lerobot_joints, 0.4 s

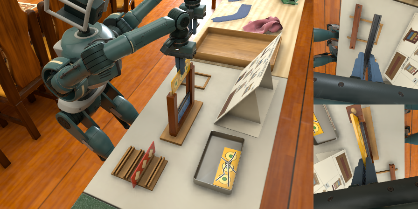R joints 127 9 -105 72 -54 94 -30, 467 -13 280, 1 0 -100, -100 1 -1, 3. L joints 134 54 -105 99 -62 107 -44, 408 278 291, 0 0 -100, 100 0 0, 10. Torso joints 255. Base. Camera 802 -799 887, -37 64 -67, 90 43 -9
{"right_j1.pos": 127.1, "right_j2.pos": 9.4, "right_j3.pos": -104.7, "right_j4.pos": 72.2, "right_j5.pos": -53.7, "right_j6.pos": 94.5, "right_j7.pos": -30.3, "right_grip.pos": 3, "left_j1.pos": 133.8, "left_j2.pos": 54.1, "left_j3.pos": -104.9, "left_j4.pos": 98.9, "left_j5.pos": -61.8, "left_j6.pos": 106.7, "left_j7.pos": -44.3, "left_grip.pos": 9, "t1.pos": 255.0, "forward.pos": 0.0, "left.pos": 0.0, "turn_left.pos": 0.0}

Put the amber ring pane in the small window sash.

{"right_j1.pos": 125.5, "right_j2.pos": 10.4, "right_j3.pos": -105.5, "right_j4.pos": 75.3, "right_j5.pos": -55.0, "right_j6.pos": 91.7, "right_j7.pos": -29.1, "right_grip.pos": 0, "left_j1.pos": 133.9, "left_j2.pos": 54.0, "left_j3.pos": -104.9, "left_j4.pos": 98.9, "left_j5.pos": -61.7, "left_j6.pos": 106.7, "left_j7.pos": -44.3, "left_grip.pos": 0, "t1.pos": 255.0, "forward.pos": 0.0, "left.pos": 0.0, "turn_left.pos": 0.0}
